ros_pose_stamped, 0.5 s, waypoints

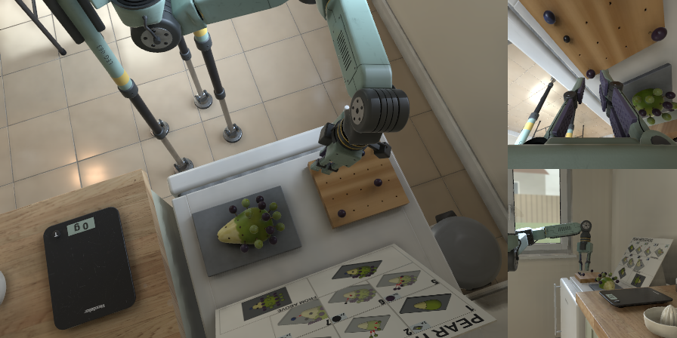R 698 119 940, -16 -16 -97, 62 -78 2, 25. Base. Camera 861 -132 1699, -30 14 -94, 59 81 -6
pose: {position: {x: 0.6982, y: 0.1185, z: 0.9397}, orientation: {x: 0.938, y: 0.327, z: -0.102, w: 0.049}}
gripper: {position: 0.0246}
base: {forward: 0.0000, left: 0.0000, turn_left: 0.000}

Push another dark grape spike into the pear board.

pose: {position: {x: 0.6981, y: 0.1219, z: 0.9126}, orientation: {x: 0.927, y: 0.352, z: -0.122, w: 0.046}}
base: {forward: -0.0001, left: 0.0000, turn_left: 0.000}
